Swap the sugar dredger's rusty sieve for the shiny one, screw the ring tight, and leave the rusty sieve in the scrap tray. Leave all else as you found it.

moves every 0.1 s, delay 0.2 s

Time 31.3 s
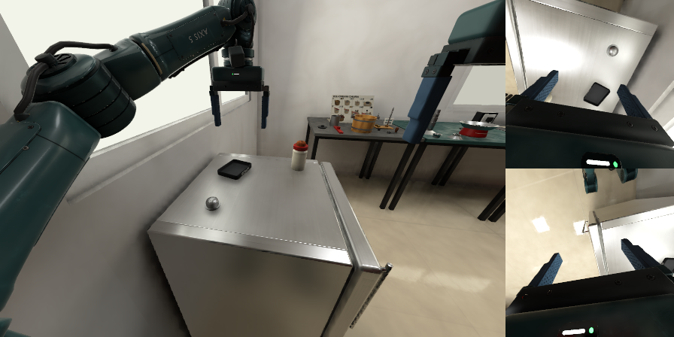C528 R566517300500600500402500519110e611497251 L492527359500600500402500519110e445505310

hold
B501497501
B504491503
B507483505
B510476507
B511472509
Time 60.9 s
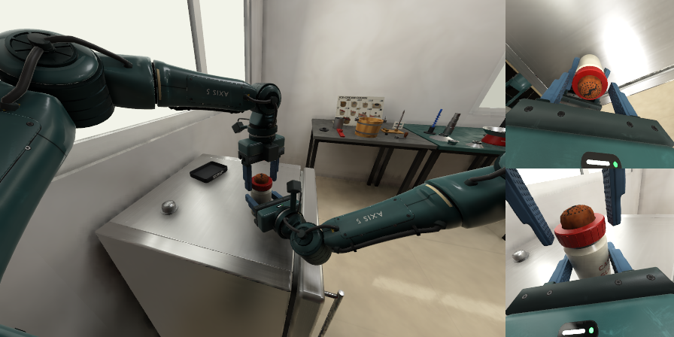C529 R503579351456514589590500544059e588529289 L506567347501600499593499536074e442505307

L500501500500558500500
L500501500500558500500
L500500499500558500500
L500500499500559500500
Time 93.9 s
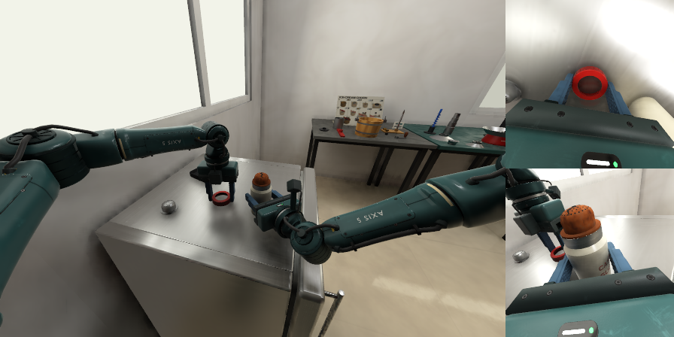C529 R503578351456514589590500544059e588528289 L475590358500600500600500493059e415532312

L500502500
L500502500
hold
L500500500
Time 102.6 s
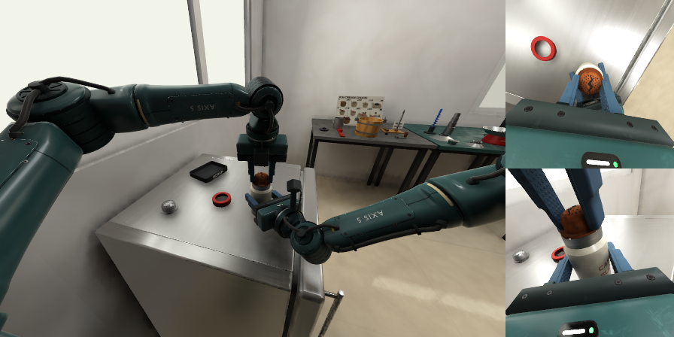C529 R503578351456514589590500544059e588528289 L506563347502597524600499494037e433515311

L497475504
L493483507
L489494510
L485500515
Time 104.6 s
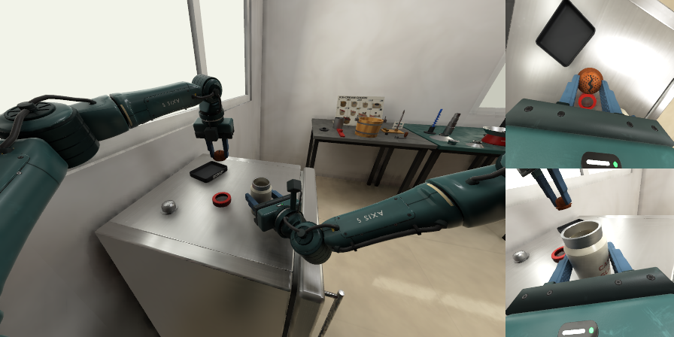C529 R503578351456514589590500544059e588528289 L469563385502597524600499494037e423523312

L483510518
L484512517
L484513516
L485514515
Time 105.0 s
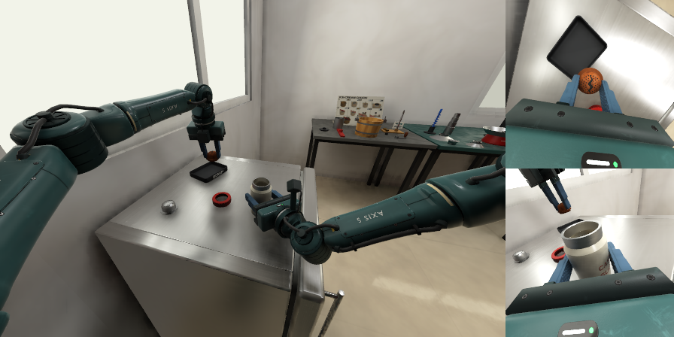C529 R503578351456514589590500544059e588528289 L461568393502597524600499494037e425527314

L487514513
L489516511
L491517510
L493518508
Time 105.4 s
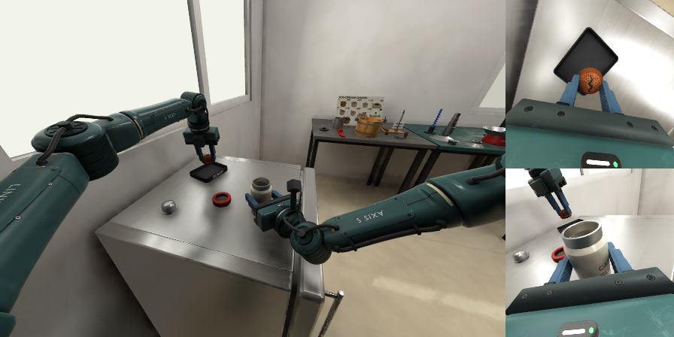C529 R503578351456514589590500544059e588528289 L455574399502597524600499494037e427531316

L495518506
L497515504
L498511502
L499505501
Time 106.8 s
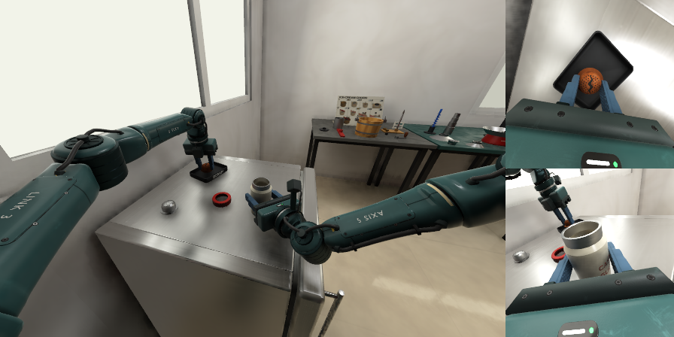C529 R503578351456514589590500544059e588528289 L452585402502597524600500494037e428536317

L500503499
L500503500
L500503500
L501503500
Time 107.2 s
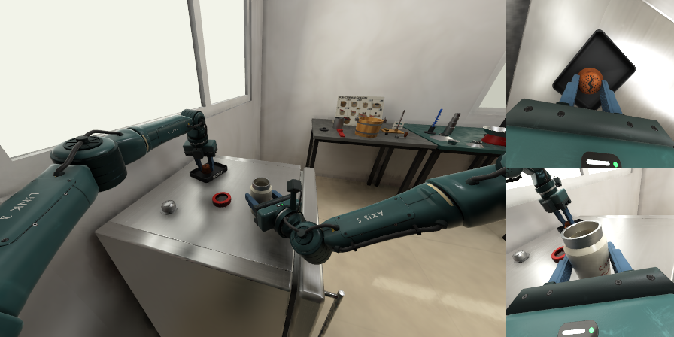C529 R503578351456514589590500544059e588528289 L452586402502597524600500494037e428537317

L500503500
L500504500
L500503500
L500503500
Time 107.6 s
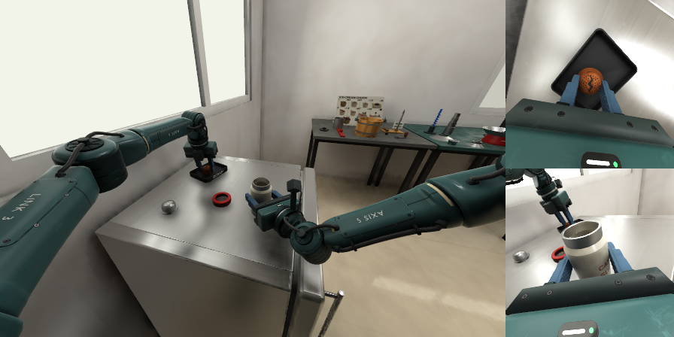C529 R503578351456514589590500544059e588528289 L452587402502597524600500494037e428538317

L500500500
hold
hold
hold
hold
hold
L500500500500500500514
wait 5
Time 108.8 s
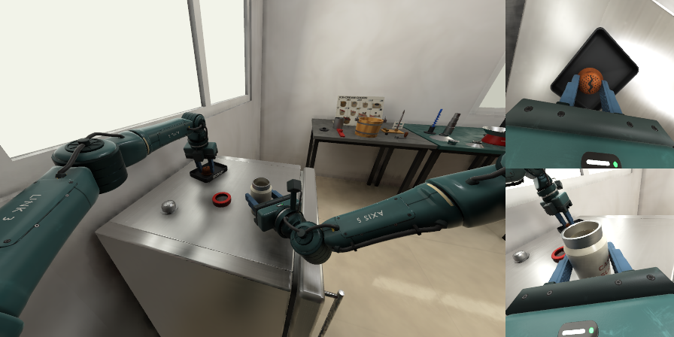C529 R503578351456514589590500544059e588528289 L452588402502597524600500494037e427538317

hold
hold
hold
hold
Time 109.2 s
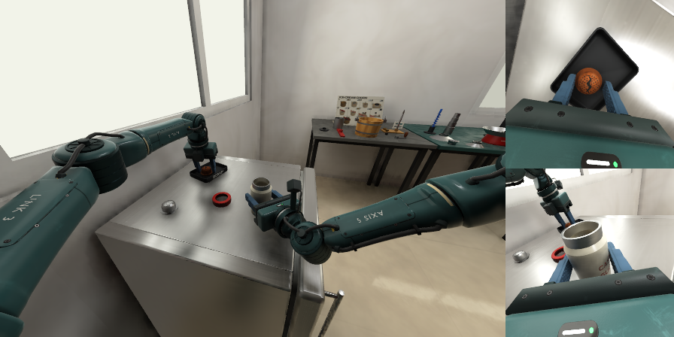C529 R503578351456514589590500544059e588528289 L452588402502597524600500494051e427538317

L500492500
L500484499
L500478498
L499476496
L498476492497500500500
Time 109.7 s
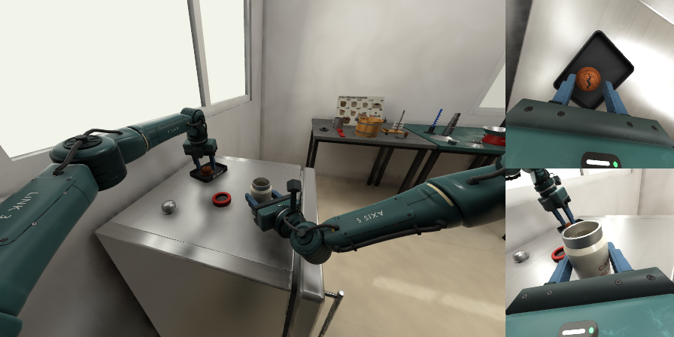C529 R503578351456514589590500544059e588528289 L452582401502597524600500494051e428535316

L498480487495500500500
L498484484494500501500
L497488482495500501500
L498491483496500500500
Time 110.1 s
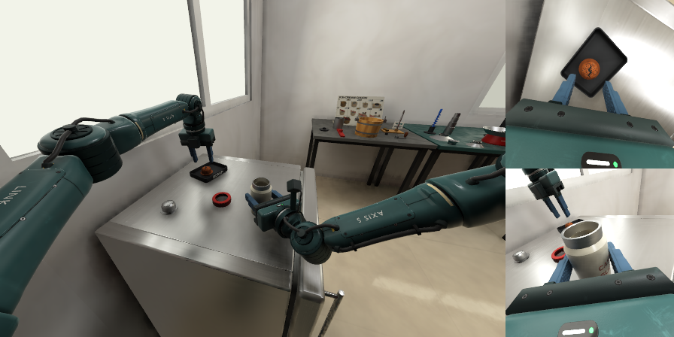C529 R503578351456514589590500544059e588528289 L451573396501598518600500494051e427530315

L498494486497500500500
L499497493
hold
hold
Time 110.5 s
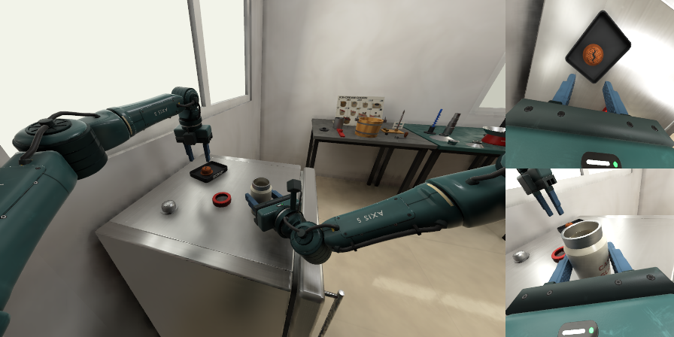C529 R503578351456514589590500544059e588528289 L451570391501599514600500494051e422528314

hold
B500499501
R500500502500501500500 B499496504
R500500503 B498494506
R500499504500502500500 B497492508
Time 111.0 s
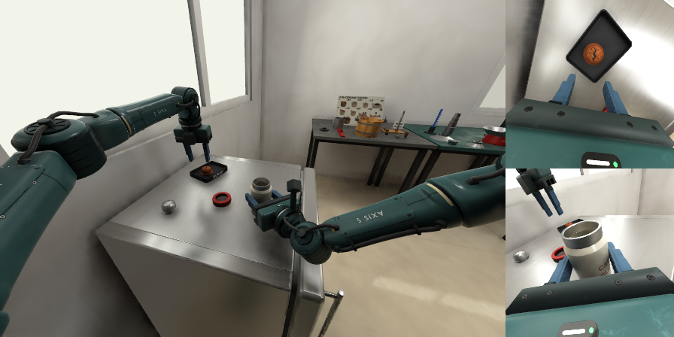C529 R503578351457514589590500544059e588529289 L450570390501599514600500494051e423528313

R500499505500502500500 B497490510
R501499505500503500500 B496488512
R501500505500503500500 B496487513
R500499506500503500500 B496486514
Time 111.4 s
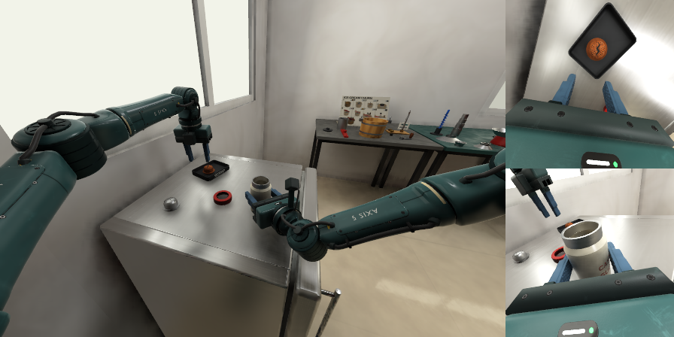C528 R504577355459514590591500541059e587527292 L451569391501599514600500495051e424527314

R501500507500503500500 B496486514
R501500506500503500500 B496486514
R501499505 B496487513
R501499505500502500500 B496488512
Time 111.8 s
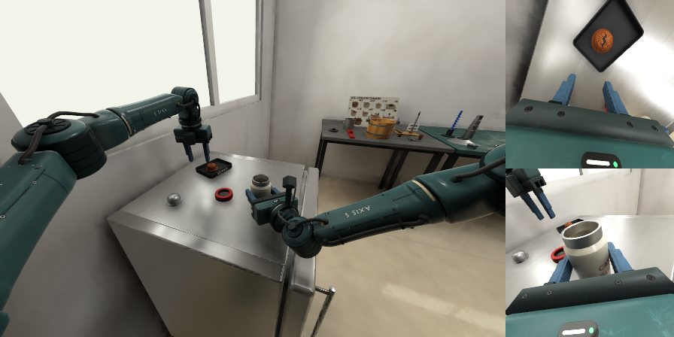C528 R500576355465514593594500535059e580526289 L448568390501599514600500492051e419526314

R501500505500502500500 B497490510
R500500504501502500500 B498492508
B498494506
R500499501500501500500 B499497504
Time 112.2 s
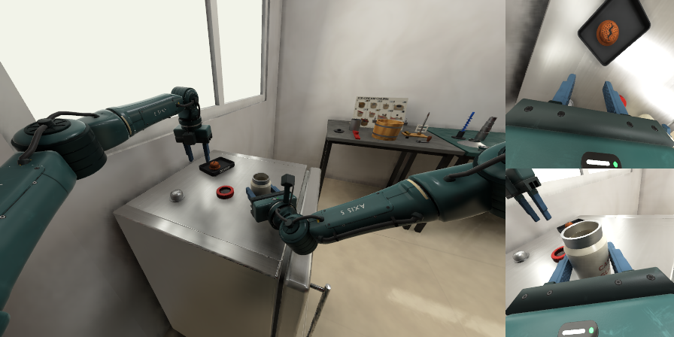C528 R503577358466514593594500534059e583529292 L450569390501599514600500494051e423528312

hold
hold
hold
hold
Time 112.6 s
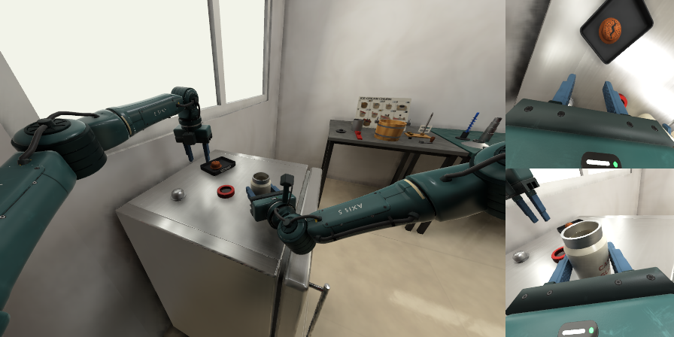C528 R503577359467514594594500533059e582529292 L450569390501599514600500494051e422528313

L496500492499501500508
L492501483497502500500
L488501476496504501500
L487503471495505501500
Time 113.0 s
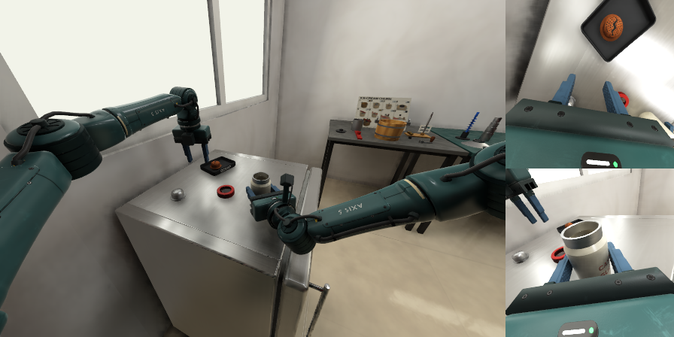C528 R503577358467514594594500533059e582529291 L449570386501599512600500492060e418527312

L486505470494505500500
L486507472493505500500
L488509474494504501500
L489511475496503501500
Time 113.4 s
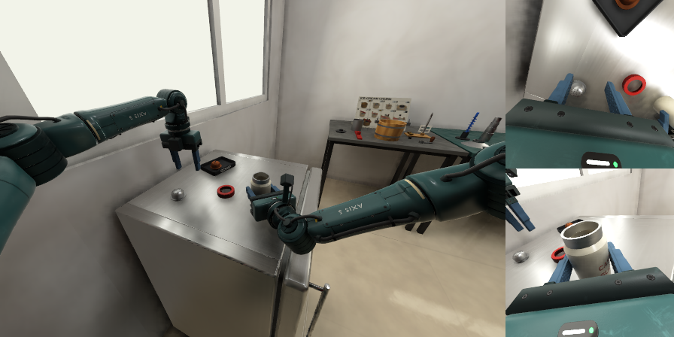C528 R503577358467514593594500533059e582529291 L443572374501600504599500484059e406529306

L490513479
L493515484
L495514489499500500500
L497511493
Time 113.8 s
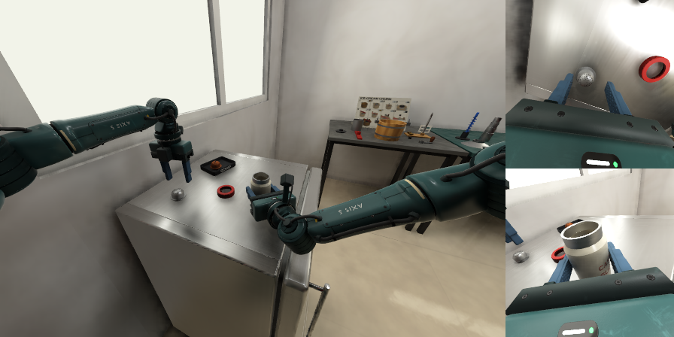C528 R504577358467514593594500533059e582529292 L439578364500600500598500482059e398531301

L498506496
hold
hold
hold
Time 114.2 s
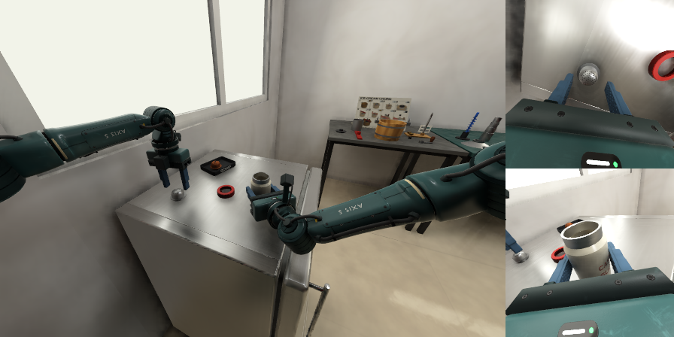C528 R504577358467514594594500533059e582529291 L438581362500600500598500482059e396533300

L499504500
L498509500
L497512501
L498512501
L499511500
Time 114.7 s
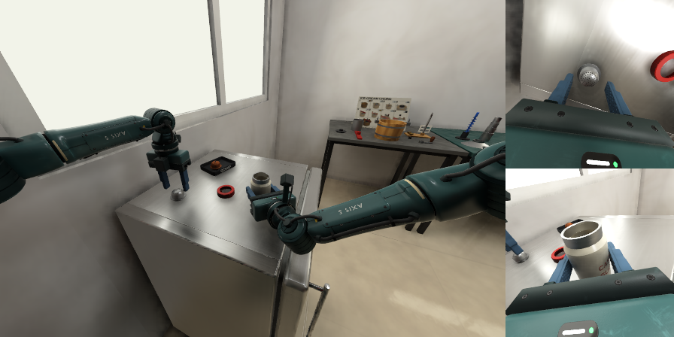C528 R503577358467514594594500533059e582529292 L437583362500600500598500482059e395534300

L499511499
L499507500
hold
hold
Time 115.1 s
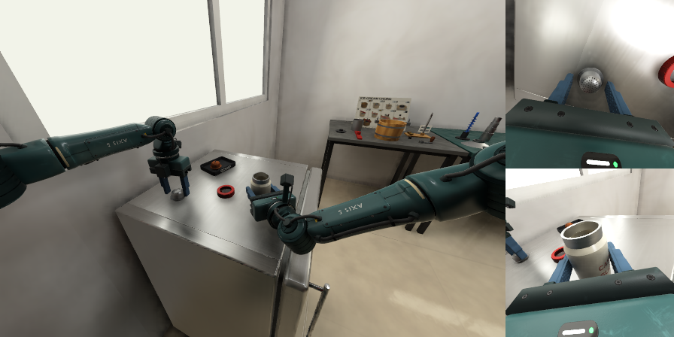C528 R503577358467514594594500533059e582529291 L436588362500600500598500482059e395536300

L501500499500500500492
hold
L500499500
L500499500500500500492
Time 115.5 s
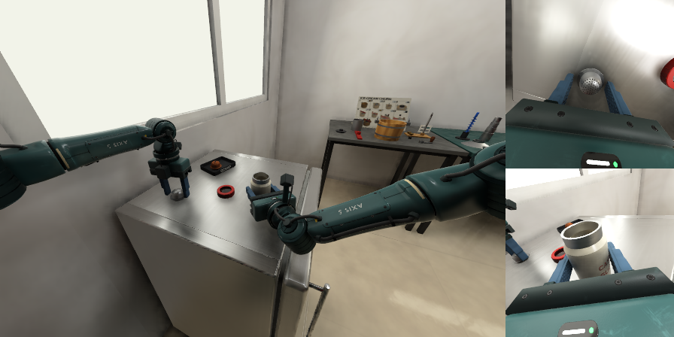C528 R504577358467514594594500533059e582529291 L437588362500600500598500482051e395536300

L500500500
L500500500500500500492
hold
L500500500500500500492
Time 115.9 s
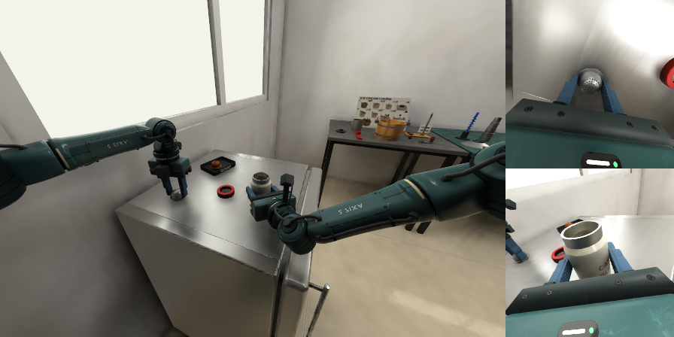C528 R504577358467514594594500533059e582529291 L437588362500600500598500482038e395536300

hold
hold
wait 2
L500492500
L500484499
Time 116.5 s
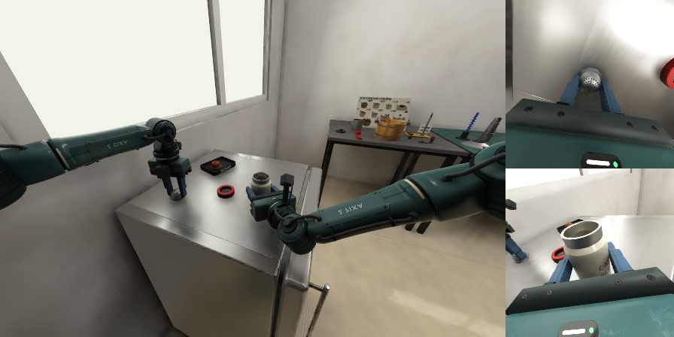C528 R504577358467514594594500533059e582529291 L437588363500600500598500482037e395536300

L502478499
L505475500e505488501
L510475500e508486503
L516476499
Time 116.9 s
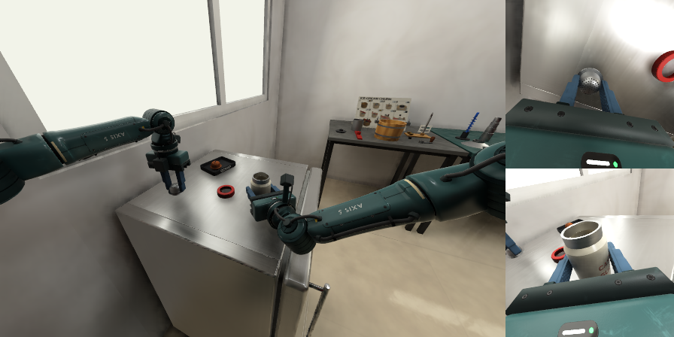C528 R504577358467514594594500533059e582529291 L438579362500600500598500482037e396532300

L522477498
L526478497
L528480497
L529483497
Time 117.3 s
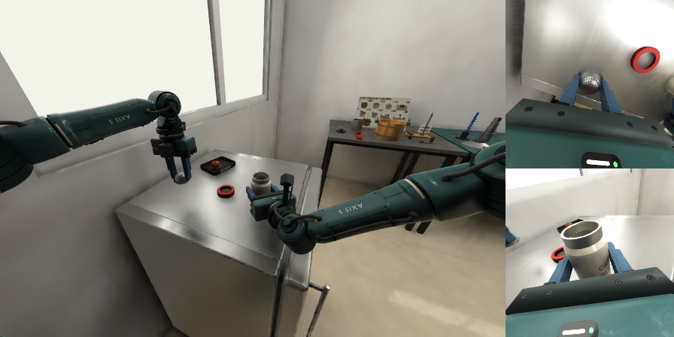C528 R504577358467514594594500533059e582528291 L447569362500600500598500482037e402527303

L528487497
L527490497
L527491497
L528492496
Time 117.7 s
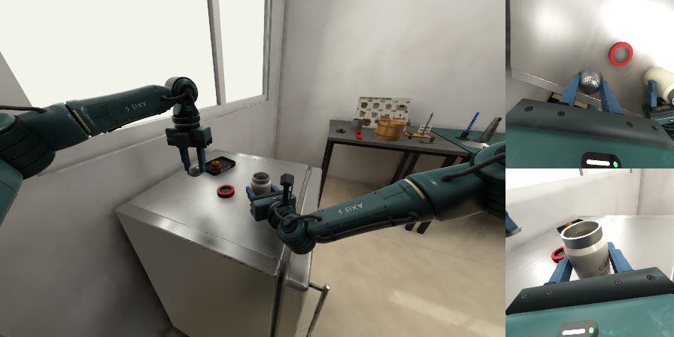C528 R503577358467514594594500533059e582529291 L459563360500600500598500482037e409523306

L530491496
L530490496
L531492495
L531494495
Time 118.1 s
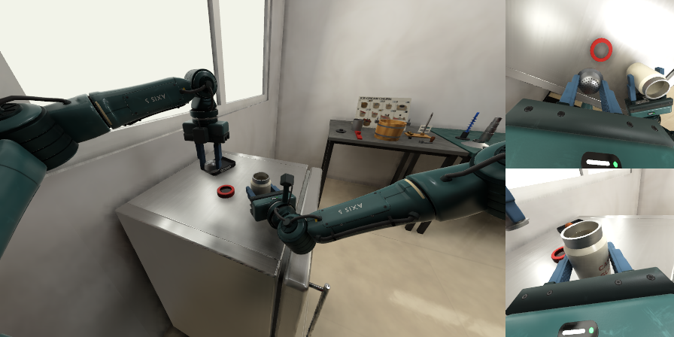C528 R504577358467514594594500533059e582529291 L472559359500600500598500482037e418521309

L531495496
L531495496
L531495496
L530496496e524493502
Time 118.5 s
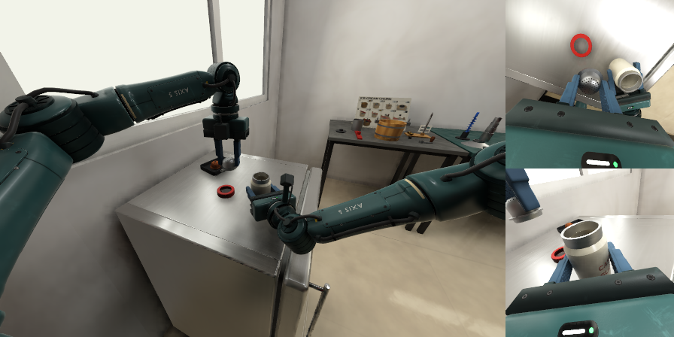C528 R503577358467514594594500533059e582529291 L486556357500600499598500482037e428519312

L529498496
L527500495
L523506496
L518510497
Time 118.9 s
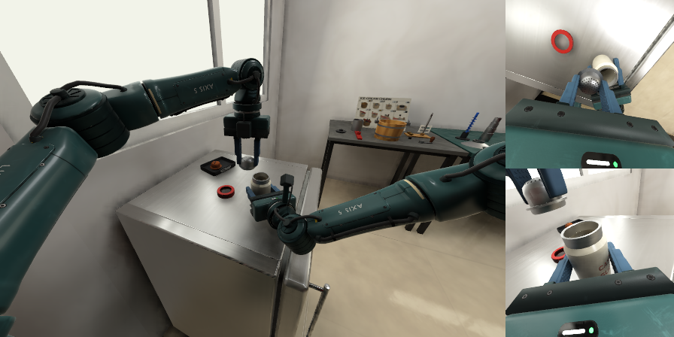C528 R504577358467514594594500533059e582529292 L499555355500600500598500482037e439517313

L513510498
L509508498
L504505499
hold
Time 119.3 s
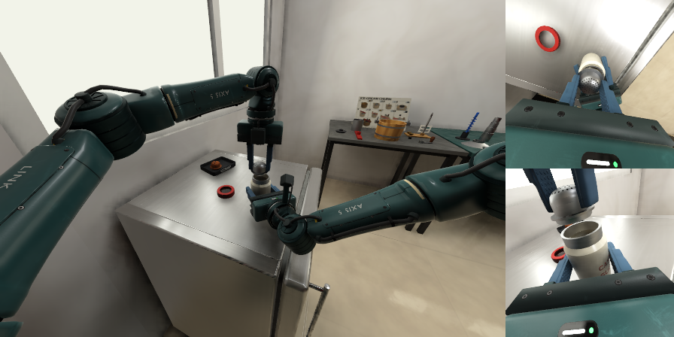C528 R503577358467514594594500533059e582529291 L506559354500600500598500482037e443518314

L500500500
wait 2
L500501500
hold
L500502500
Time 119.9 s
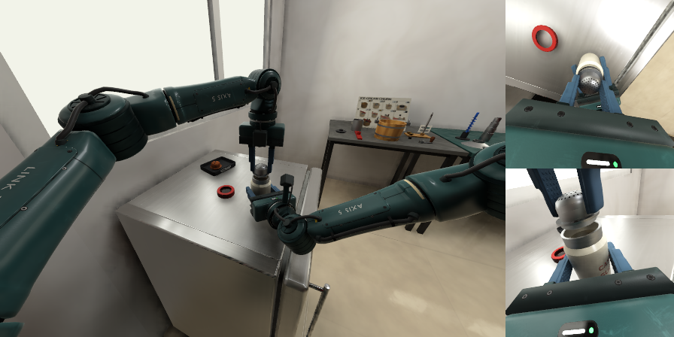C528 R503577358467514594594500533059e582529292 L506560354500600500598500482037e443519314

L500502500
L500502500
L499502500
L499502500
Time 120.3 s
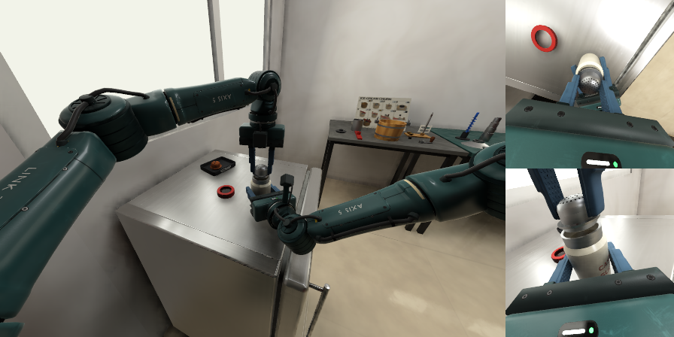C528 R504577358467514594594500533059e582529292 L506561354500600500598500482037e443519314

L500502500
L500502500
L500502499
L500502499
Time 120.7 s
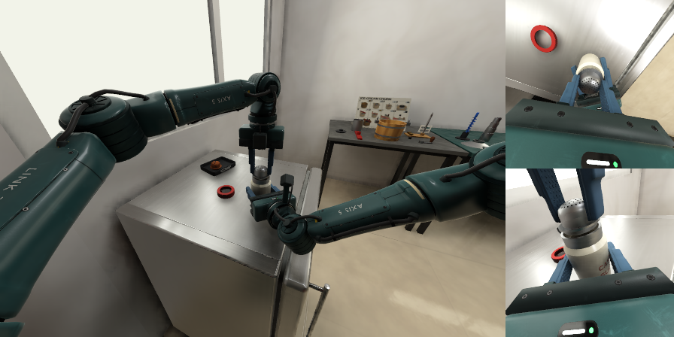C528 R504577358467514594594500533059e582529292 L506562354500600500598500482037e443520314

L500502500
L500502500
L500502500
L500502500
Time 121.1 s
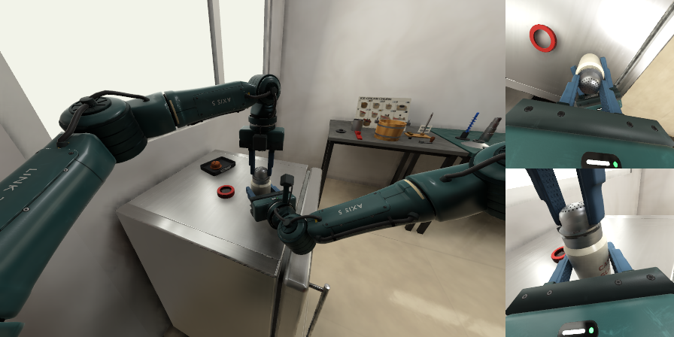C528 R504577358467514594594500533059e582529292 L506563354500600500598500482037e443520314

L500502500
L500503500
L500503500
R500500500500500500500 L500500500
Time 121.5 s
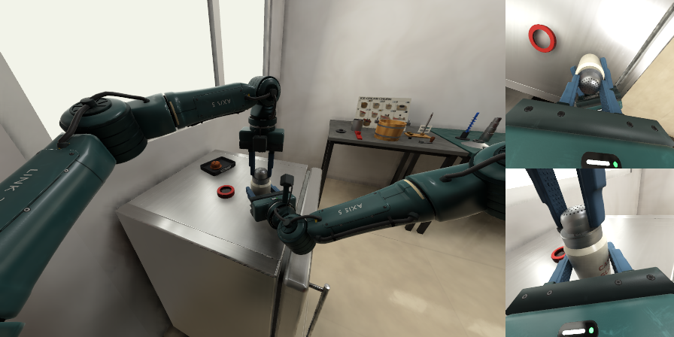C528 R503578358467514593594500533059e582529292 L506563354500600500598500482037e442520314

R500499500
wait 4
L500500500500500500537
hold
hold
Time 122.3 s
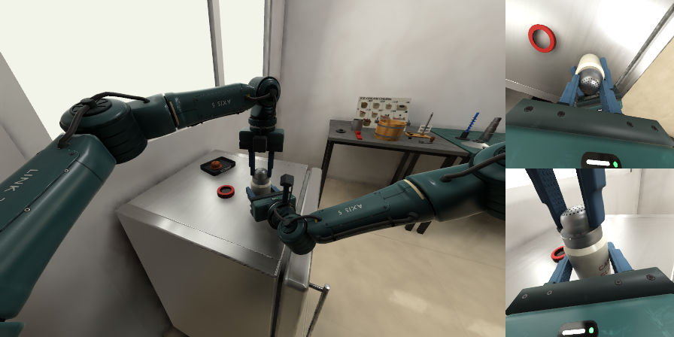C528 R503578358467514593594500533059e582529292 L506564354500600500598500482037e443520314

hold
hold
hold
hold
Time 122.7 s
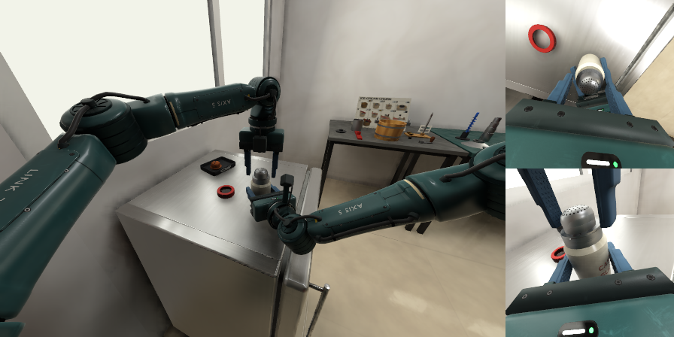C528 R504578358467514593594500533059e582529292 L506564354500600500598500482070e443520314

hold
L500491500
L499482500
L496479501
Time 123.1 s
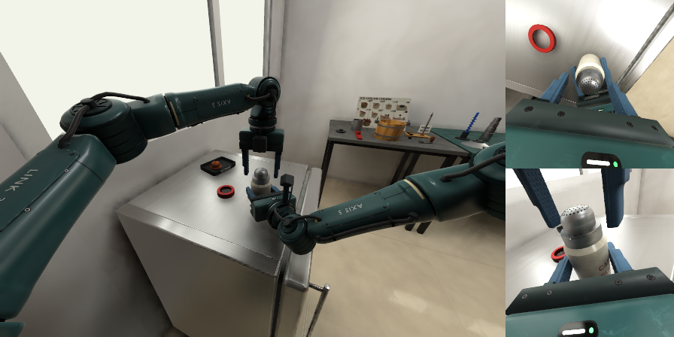C528 R504578358467514593594500533059e582529292 L506562354500600500598500482074e443520314

L491480505
L481487511
L472495515
L468502516
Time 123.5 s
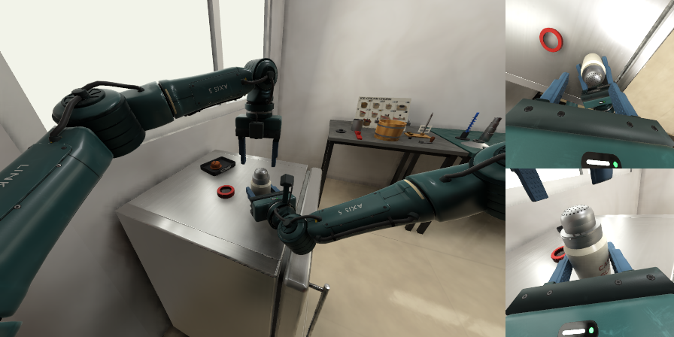C528 R504578358467514593594500533059e582529292 L501554356500600500598500482074e442517313

L469507516
L471510515
L472512514
L476515511
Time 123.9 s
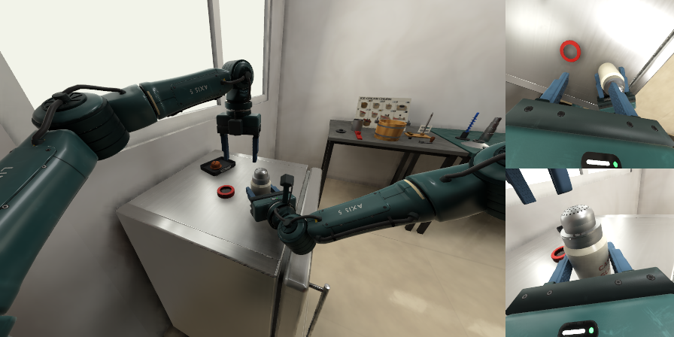C528 R504578358467514593594500533059e582529292 L488557363500600500598500482074e434519313

L481518509
L485524508
L486529506
L491531504
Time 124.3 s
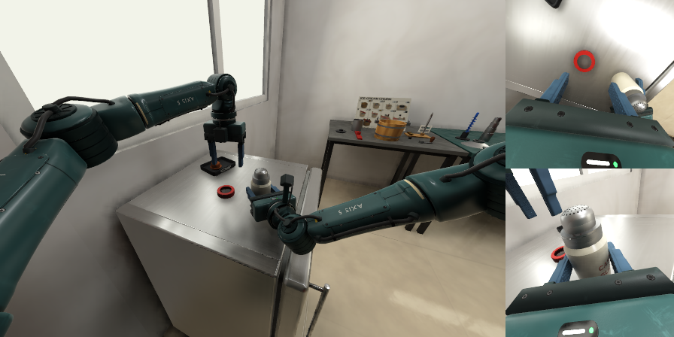C528 R504578358467514593594500533059e582529291 L478565368500600500598500482074e428524313

L495531502
L498527500
L499523500
L500517500
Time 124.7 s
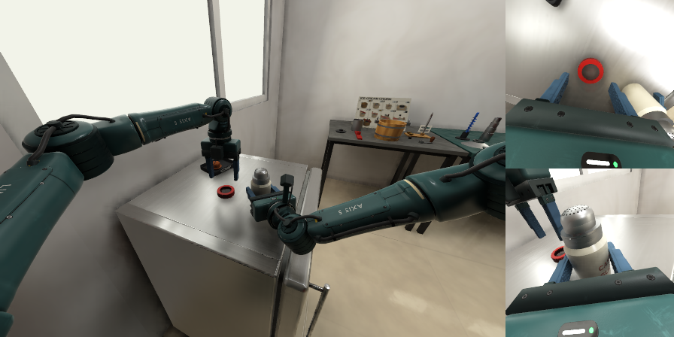C528 R504578358467514593594500533059e582529291 L476578369500600499598500482074e424530314

L500512499
L500506499
hold
hold
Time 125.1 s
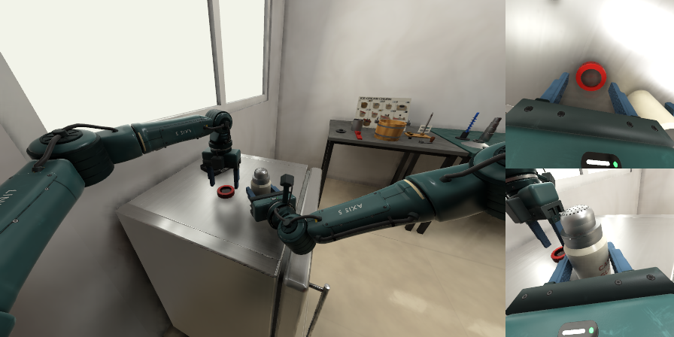C528 R504578358467514593594500533059e582529291 L476584369500600500598500482074e423532314

L501503501
L502507501
L502509501
L501509501
L500509501
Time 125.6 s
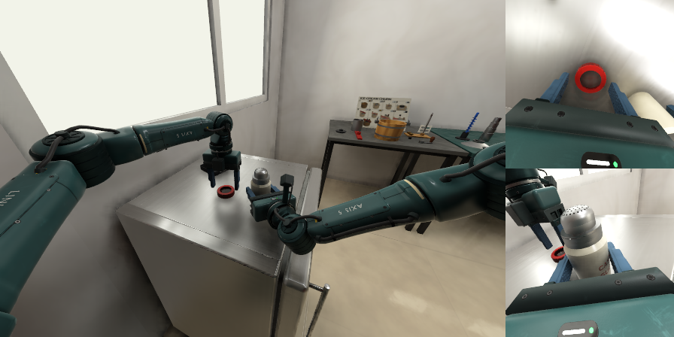C528 R504578358467514593594500533059e582529292 L476586369500600500598500482074e424533315

L500509500
L500505500
hold
L500500500
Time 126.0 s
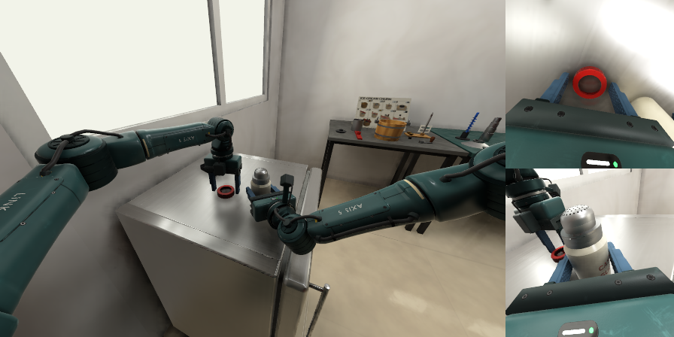C528 R504578358467514593594500533059e582529291 L476590369500600500598500482074e424535315

hold
L500500500500500500460
L500500500500500500460
L500500500500500500460
L500500500500500500460
L500500500500500500490
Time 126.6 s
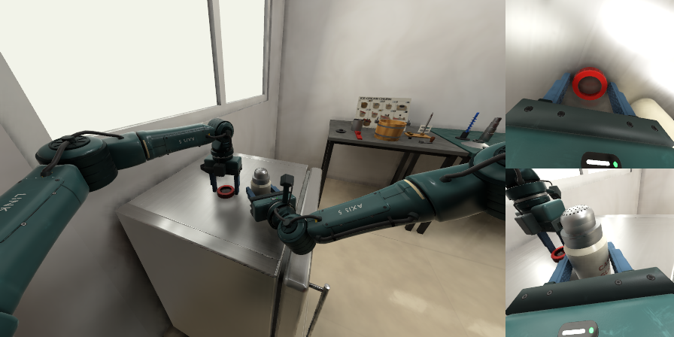C528 R504578358467514593594500533059e582529292 L476590369500600500598500482060e424535315

L500500500500500500490
L500500500500500500490
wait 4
L500493499
L500486499
L500479500
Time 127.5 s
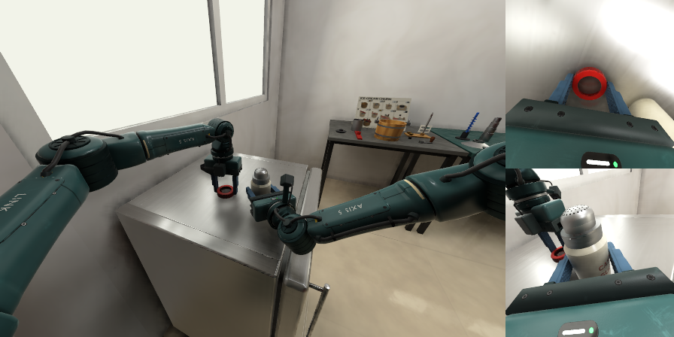C528 R504578358467514593594500533059e582529292 L476590369500600500598500482059e424535315

L501474500
L501472499
L502471499
L504471499e507483497
